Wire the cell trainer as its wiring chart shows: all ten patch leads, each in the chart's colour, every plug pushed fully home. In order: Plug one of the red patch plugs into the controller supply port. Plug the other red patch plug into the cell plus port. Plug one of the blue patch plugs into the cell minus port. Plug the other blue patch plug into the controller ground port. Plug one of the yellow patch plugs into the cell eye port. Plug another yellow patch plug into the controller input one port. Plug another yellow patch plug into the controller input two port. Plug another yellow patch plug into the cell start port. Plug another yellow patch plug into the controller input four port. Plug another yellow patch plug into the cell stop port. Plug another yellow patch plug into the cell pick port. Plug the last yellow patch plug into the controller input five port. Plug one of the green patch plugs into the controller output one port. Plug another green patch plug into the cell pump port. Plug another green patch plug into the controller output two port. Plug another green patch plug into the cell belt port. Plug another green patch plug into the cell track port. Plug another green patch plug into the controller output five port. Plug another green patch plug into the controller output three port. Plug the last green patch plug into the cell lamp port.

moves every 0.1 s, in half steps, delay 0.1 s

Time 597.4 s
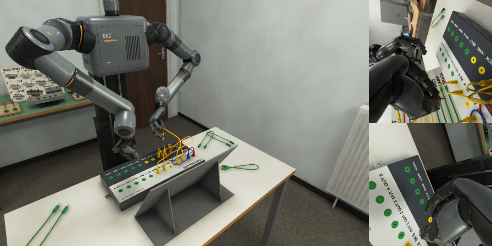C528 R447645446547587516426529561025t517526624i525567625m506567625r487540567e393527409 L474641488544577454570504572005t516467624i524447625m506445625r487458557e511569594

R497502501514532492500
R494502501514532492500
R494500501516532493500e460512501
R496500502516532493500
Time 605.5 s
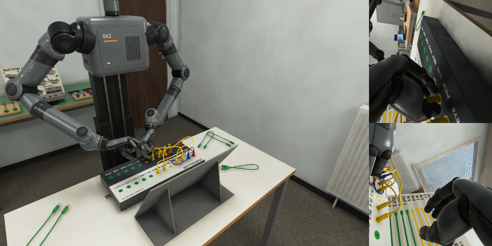C528 R450646449569565470572440535025t517526624i525567625m506567625r487540567e329581471 L460672485544577454569503572017t515473623i525441624m506437624r487458559e495588586

Lt501498500i501493501m500499500r500501505
Lr500501504
hold
hold
Lr500500501
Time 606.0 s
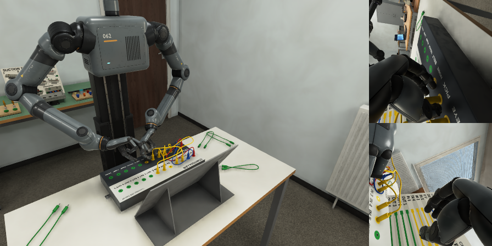C528 R450646449569565470572440536025t517526624i525567625m506567625r487540567e329581471 L460672486544577454570503572025t517474623i526431624m506433625r487460566e495588586

hold
L503496502i500499501
L505492503t500498500i500500501m500503500
L503492502t500496500i500505500m500505500
Li499507499m500505500
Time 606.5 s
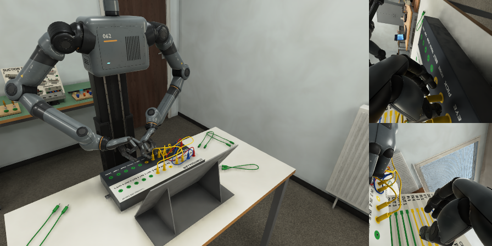C528 R450646449569565470572440535025t517526624i525567625m506567625r487540567e329581471 L460671486544577454570503572024t517473623i526430625m506434625r487460567e495588587

Lt500497500i499507499m500505500
Lt500497500i499505500m500505500
Lt500497500i500504500m500505500
Lt500497500i500504500m500505500
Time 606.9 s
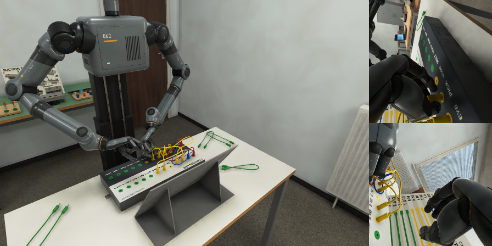C528 R450646449569565470572440535025t517526624i525567625m506567625r487540567e329581471 L460670486544577454570503572013t517469623i525438625m506441625r487460567e495587587

Lt500497500i500505500m500500499
Lt500496500i500505500m500499499
Lt500501500i500505500
Li499505500
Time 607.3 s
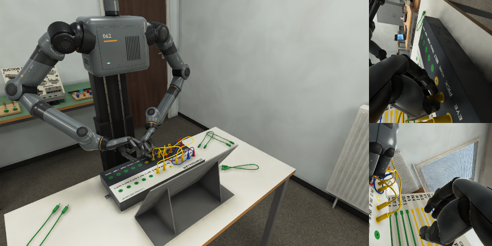C528 R450646449569565470572440535025t517526624i525567625m506567625r487540567e329581471 L460670486544577454570503572008t517466624i524443625m506441624r487460567e495587587

Lt501491497i500504498m500504498r500500499
Lt502481494i499508496m500508497r500500497
Lt501484495i500506496
Lt502485495i499507497r500500497
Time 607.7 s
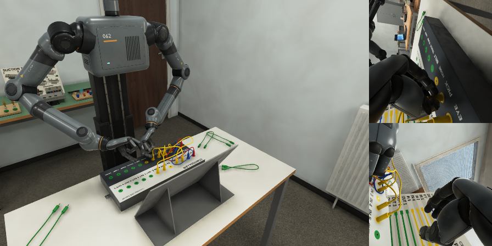C528 R450646449569565470572440535025t517526624i525567625m506567625r487540567e329581471 L460670486544577454570503572004t517464623i524446624m506442624r487460565e495587587

Lt502485495m500509496r500500497
Lt502484495r500500497
Lt502484494i499507497m500510495r500500497
L501502498t502483494r500500497
L501506498
L503506499t502481493m500511495r500499498
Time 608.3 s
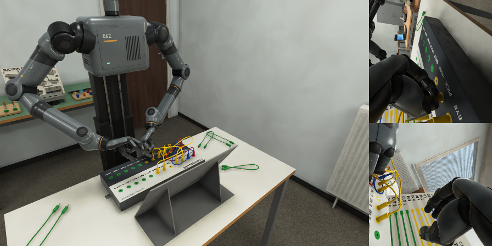C528 R450646449569565470572440536025t517526624i525567625m506567625r487540567e329581471 L460670486544577454570503572003t517464623i524447623m506442624r487460560e495587587

L503508499t503479491i499508497m500512494r500499498
L503510499t503478491m500513494
L503510499r500499499
L503510499m500513493
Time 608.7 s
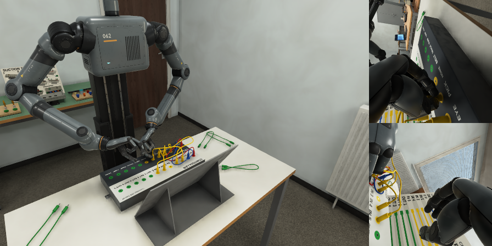C528 R450646450570565470572440536025t517526624i525567625m506567625r487540567e329581471 L460671486544577454570503572002t516463623i524447623m506442624r487459557e495588587

hold
hold
L504506498
L504504498
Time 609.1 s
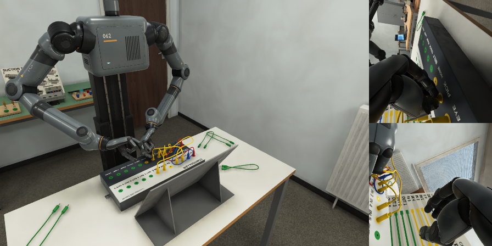C528 R450646450570565470572440536025t517526624i525567625m506567625r487540567e329581471 L460671486544577454570503572002t516463623i524448623m506442624r487458557e495588587

L501502498
L501500498
hold
L504500498t503483494i500505498m500510495r500499500
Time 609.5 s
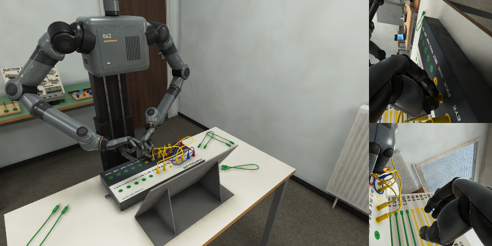C528 R450646449569565470572440536025t517526624i525567625m506567625r487540567e329581471 L460671486544577454570503572002t516463623i524448623m506442624r487458557e495588587

Lt501494498i500502499m500504498r500499500
Lt500501500i500499500m500499500r500501500
Lt499501500i500499500m500499500r500501500
Lt500502500i500498500m500498500
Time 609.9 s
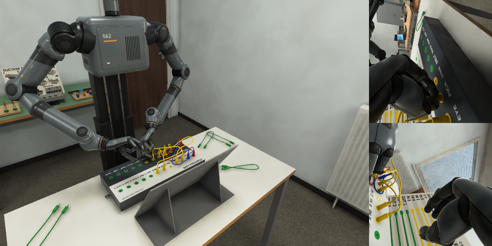C528 R450646449569565470572440536025t517526624i525567625m506567625r487540567e329581471 L460671486544577454570503572004t517464623i524447623m506441624r486457557e495588587

Lt500502500i500497500m500498500
Lt500506500i501492501m500494500r500500501
L501500498t500508500i501487501m500494500r500501505
Lt500506500i501487501r500501505
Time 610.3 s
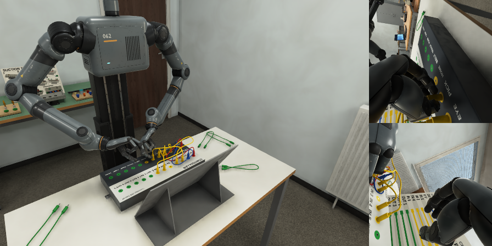C528 R450646449569565470572440535025t517526624i525567625m506567625r487540567e329581471 L461671486544577454570503572014t516469623i525441624m506436624r487458557e495588587

Li501494500r500501506
Li500499500r500501505
hold
Lr500500503
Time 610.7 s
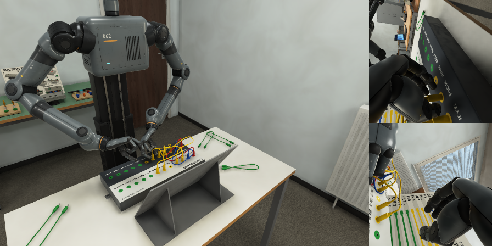C528 R450646449569565470572440535025t517526624i525567625m506567625r487540567e329581471 L461671486544577454570503572024t516473623i525432624m506433624r487460565e495588587

hold
hold
R501488498496496502500e494494494 L497486505
R500476496490492505500 L491472511
R501466494486490508500 L482466517
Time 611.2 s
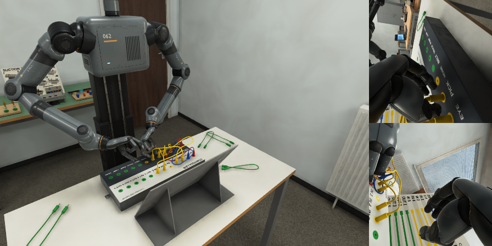C528 R450644449569565470572442538025t517526624i525567625m506567625r487540567e328580471 L460669487544577454570503572024t516474623i525433624m506433624r487460567e495587587

R502462492483488508500e488462443 L479462520
R504460490482486510500e492456436 L482456517501498503500
R502458492482484510500 L490450513501494503500
R503458495482484510500 L499448509501488506500e508484517
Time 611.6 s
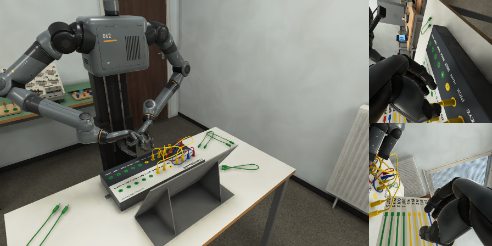C528 R451636447568566468571453552025t517526624i525567625m506567625r487540567e326573459 L456660490544578455569503573024t516474623i525433624m506433624r487460567e496584592

R502460497482486510500 L506448509502484508500
R503462495480486509500 L515448509504482509500
R505462496480486509500 L520450513504478509500
R505462496482486510500 L523454516503476511500
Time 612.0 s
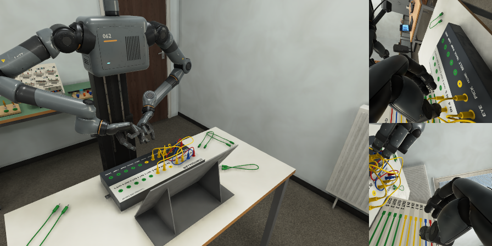C528 R451627446567566466567466566025t517526624i525567625m506567625r487540567e329557440 L458648493544581462559506581024t516474623i525433624m506433624r487460567e498580596

R505462496484486511500 L523458519504476512500
R508462498481484512500 L528460524504476512500
R510462499481484512500 L534462525504478512500
R511464502482486510500 L537470528503478511500
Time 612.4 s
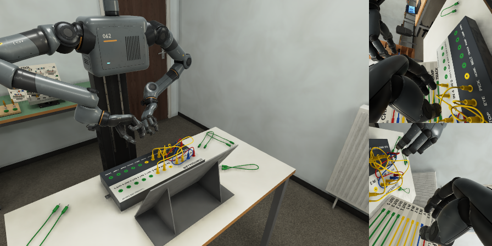C528 R453619446565566463562482576025t517526624i525567625m506567625r487540567e340538423 L463639498542587472543508590024t516474623i525433624m506433624r487460567e498574602

R512466503482486510500 L539476529503478511500e514458523
R511470505485486509500 L535482526502482508500
R511474502488488509500 L530490523503486507500
R509480501490492505500 L522494518503488507500
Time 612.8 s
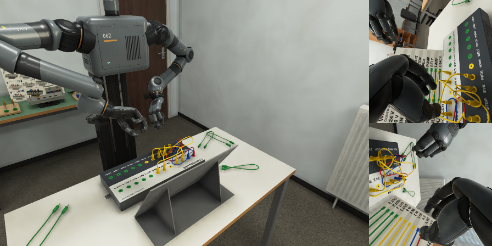C528 R455613447564566462556494583025t517526624i525567625m506567625r487540567e350524416 L470635503539590479530509595024t516474623i525433624m506433624r487460567e501565608

R506486499492494505500 L516496512502492504500
L507498507500496500500
hold
hold
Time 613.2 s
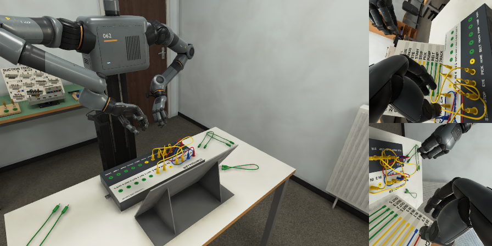C528 R456610447564566461552501586025t517526624i525567625m506567625r487540567e357516414 L474634506537591483524509597024t516474623i525433624m506433624r487460567e502561610

hold
Lt501500501
Lt500504502i500495502m500503498
Lt500516502i502482503m500515486
Lt500529500i503472501m500521471
